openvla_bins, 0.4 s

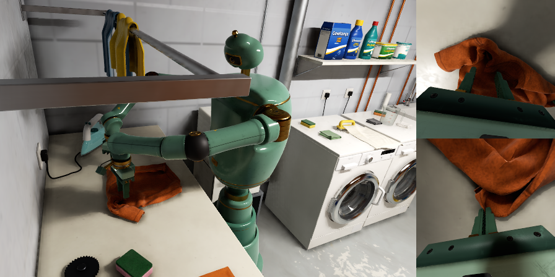R -436 114 1303, -8 89 45, -23 42 -88, 3. L -326 204 1071, -9 89 44, -62 -39 68, 42. Base. Camera 1638, 9 -89 -44

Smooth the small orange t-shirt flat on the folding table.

125 130 129 129 120 124 3 128 129 125 126 152 140 98 128 128 128
